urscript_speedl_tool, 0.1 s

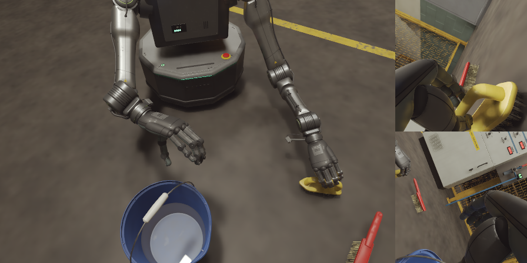R -83 593 347, 26 76 -59, 91 -40 -11, 94, tips 18 0 148, 25 112 149, 5 111 149, -15 112 145, -33 113 127. L 449 920 410, 43 77 -48, 22 43 88, 23, tips 18 -35 148, 25 -76 150, 5 -76 149, -15 -76 145, -33 -77 130. Camera 999, -6 80 60, 100 7 0

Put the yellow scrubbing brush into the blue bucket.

speedl(in_tool([0.203, 0.089, 0.079, -0.10, -0.11, -0.56]), a=5) # right
rq_move(45) # right
set_thumb([0.000, 0.000, 0.000]) # right
set_index([0.000, 0.000, 0.000]) # right
set_middle([0.000, 0.000, 0.000]) # right
set_ring([0.000, 0.000, 0.000]) # right
set_little([0.000, 0.000, 0.000]) # right
speedl(in_tool([-0.001, 0.001, 0.000, 0.00, 0.00, 0.00]), a=5) # left
rq_move(240) # left
set_thumb([0.000, 0.017, 0.000]) # left
set_index([0.000, -0.017, 0.002]) # left
set_middle([0.000, 0.009, 0.000]) # left
set_ring([0.000, 0.000, 0.000]) # left
set_little([0.000, 0.000, 0.000]) # left
